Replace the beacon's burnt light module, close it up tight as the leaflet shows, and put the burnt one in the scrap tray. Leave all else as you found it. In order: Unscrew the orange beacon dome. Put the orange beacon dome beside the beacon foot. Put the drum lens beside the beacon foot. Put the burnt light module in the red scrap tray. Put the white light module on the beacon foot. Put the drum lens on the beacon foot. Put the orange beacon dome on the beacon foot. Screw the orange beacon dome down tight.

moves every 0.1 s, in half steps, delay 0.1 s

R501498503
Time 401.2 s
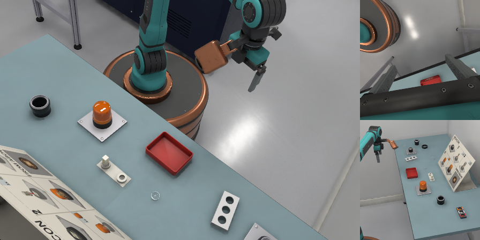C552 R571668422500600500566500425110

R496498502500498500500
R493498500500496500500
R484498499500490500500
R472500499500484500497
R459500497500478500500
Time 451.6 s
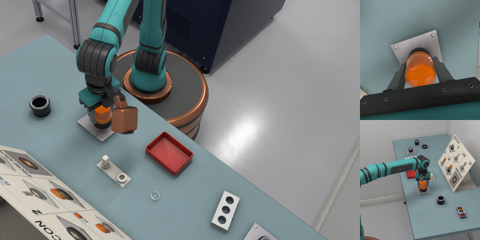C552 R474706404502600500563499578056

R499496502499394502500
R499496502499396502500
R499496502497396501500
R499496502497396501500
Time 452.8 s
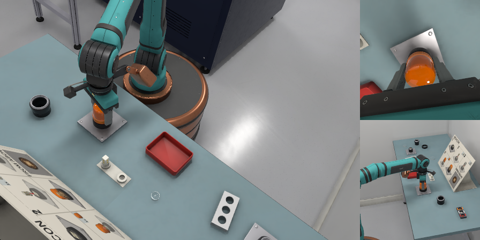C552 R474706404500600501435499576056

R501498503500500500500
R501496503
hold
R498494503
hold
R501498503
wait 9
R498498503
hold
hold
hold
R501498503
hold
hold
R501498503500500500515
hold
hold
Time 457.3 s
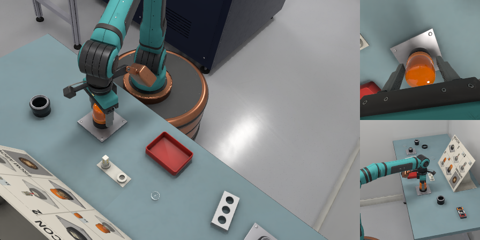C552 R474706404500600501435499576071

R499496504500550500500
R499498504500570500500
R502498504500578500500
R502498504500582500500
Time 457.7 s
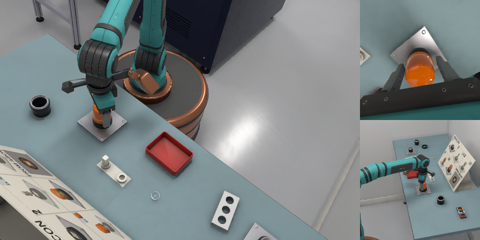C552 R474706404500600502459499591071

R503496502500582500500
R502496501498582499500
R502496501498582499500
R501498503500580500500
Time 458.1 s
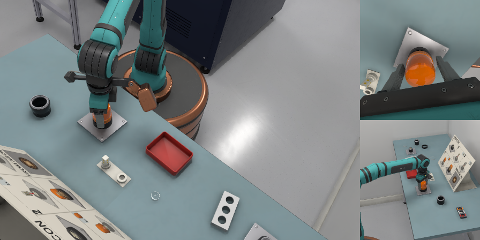C552 R474706404501600502504498600071

R501498503500580500500
R501498503500580500500
R499496502500582500500
R499496504500582500500
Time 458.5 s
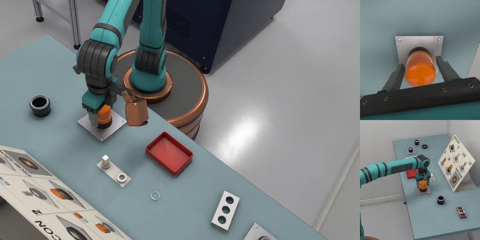C552 R474706404502600501548498588071

R498496503500582500500
R499498504499582502500
R501498503499580502500
R501498503500580500500
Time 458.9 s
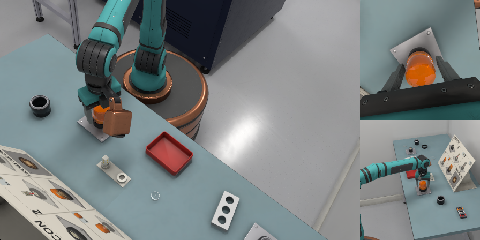C552 R474706404502600501583498556071

R502496501500580500500
R501496503500582500500
R502496501500582500500
R501498503500582500500
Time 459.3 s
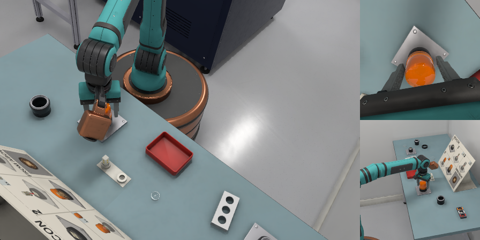C552 R474705404502600500599498513071

R501498503500580500500
R501498503500580500500
R501496503500582500500
R499496502500582500500
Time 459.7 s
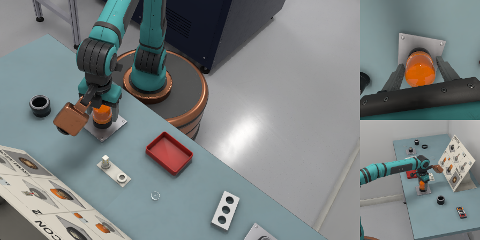C552 R474706404502600499595497468071

R499498502500582500500
R499498502500576500500
R501498503502554501500
R501496503501530503500
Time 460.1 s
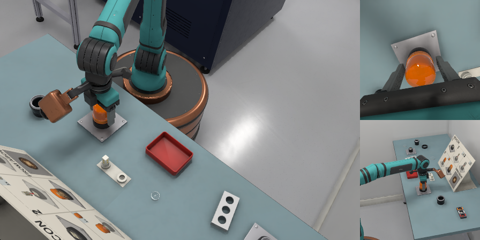C552 R474706404502600498571497429071

hold
hold
R499498502500500500500
hold
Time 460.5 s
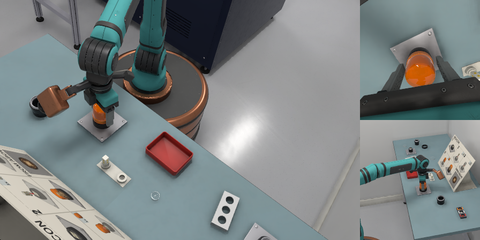C552 R474705404501600498565498424071

hold
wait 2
R501496503500500500494
hold
hold
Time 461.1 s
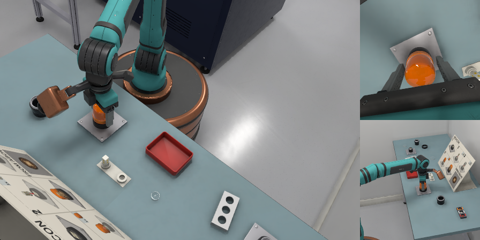C552 R474706404501600499565498424071

R501498503498500499494
hold
R501498503500500500494
hold
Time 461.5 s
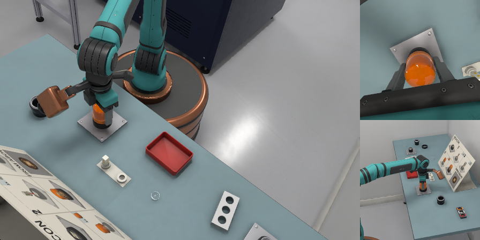C552 R474706404501600498565498424059

R502496501500500500494
hold
R501496503
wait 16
R499496502500482500500
R499496502500450500500
R501496503500420500500
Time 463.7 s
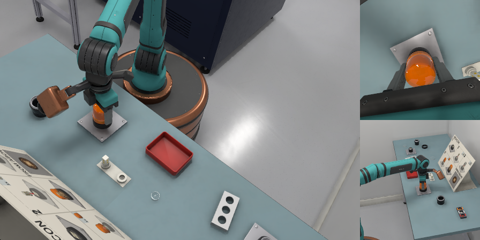C552 R474706404501600498566498425056

R501496503497404501500
R501496503497398501500
R501496503497396501500
R501496503500396500500
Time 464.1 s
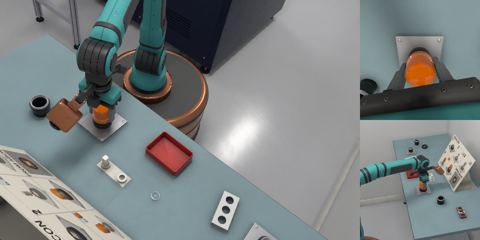C552 R474706404502600499593498465056

R501496503500396500500
R501496503500396500500
R498496503498394499500
R498496503498394499500
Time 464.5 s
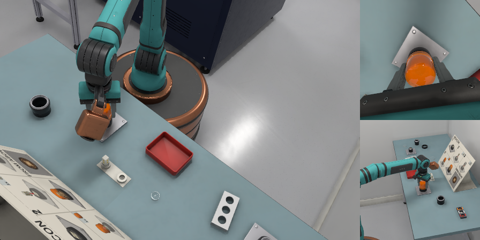C552 R474706404502600500597498523056

R498496503498394499500
R498496503499396502500
R499496504499396502500
R499496504499396502500
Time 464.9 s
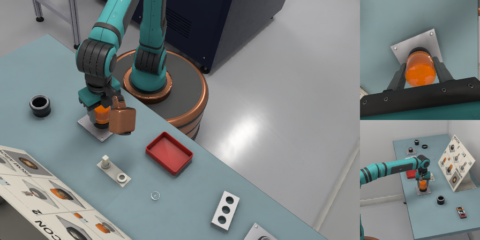C552 R474705404502600501567498574056

R499496504499394502500
R501496503499394502500
R499496502497394501500
R499496502497396501500
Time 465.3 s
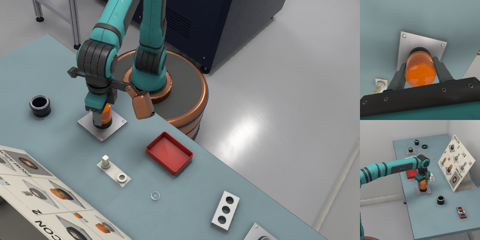C552 R474705404501600502514498599056

R499496502497396501500
R500496500497396501500
R502496501497412501500
R502496501498444499500
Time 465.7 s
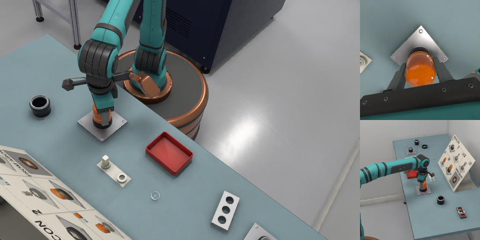C552 R474705404500600502456498590056

hold
hold
hold
hold
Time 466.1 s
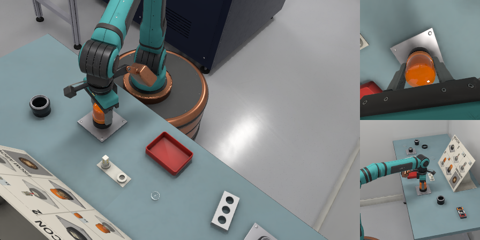C552 R474705404500600502435498576056

R501498503500500500500
R501496503
hold
hold
R501494503
hold
R502492501
R501498503
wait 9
R502498501
hold
hold
hold
R501496503
hold
hold
R501498503500500500515
hold
hold
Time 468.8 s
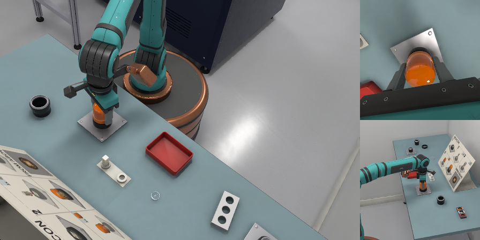C552 R474705404500600502435498576069

hold
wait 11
R499496502498500499500
R499498502
R499498502497500498500
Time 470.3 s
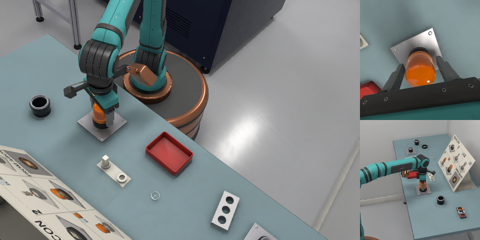C552 R474705404500600502435499576071

R502498501
R502496501496500499500
hold
hold
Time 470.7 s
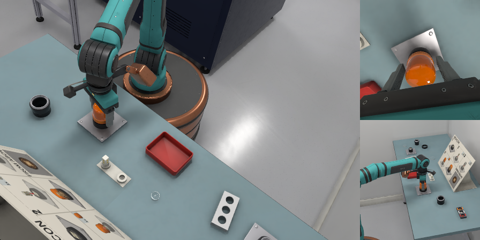C552 R474706403500600500435500576071

R501498503
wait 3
R501496503500514500500
R499496504500538500500
R499496504500562500500
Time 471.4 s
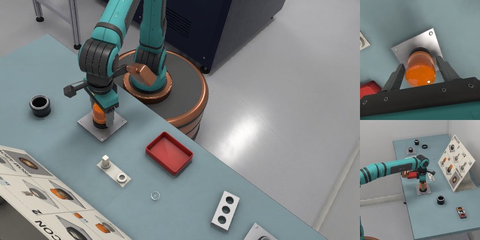C552 R474706404500600499436501577071

R499498504500576500500
R501498503500580500500
R501498503500582500500
R501498503498582499500
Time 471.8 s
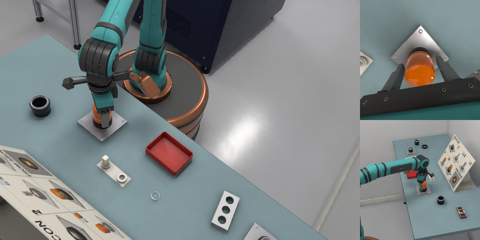C552 R474706404500600500470500595071

R501496503498582499500
R501496503498580499500
R499496502500580500500
R499498502500580500500
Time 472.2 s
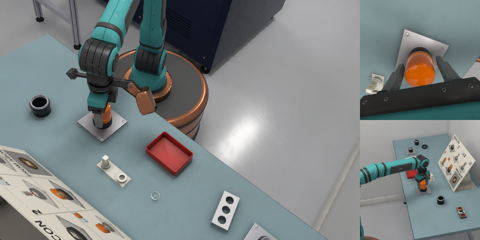C552 R474705404500600499516500599071

R499498502500582500500
R501498503500582500500
R499496504500582500500
R501496506500580500500
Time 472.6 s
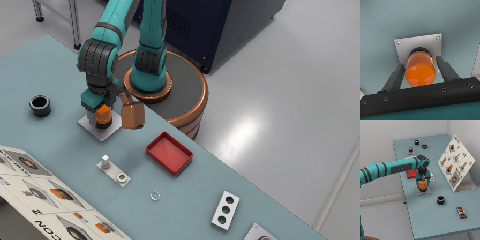C552 R474706404500600500558500581071

R501496503498580499500
R501498503498580499500
R501498503500582500500
R501498503500582500500
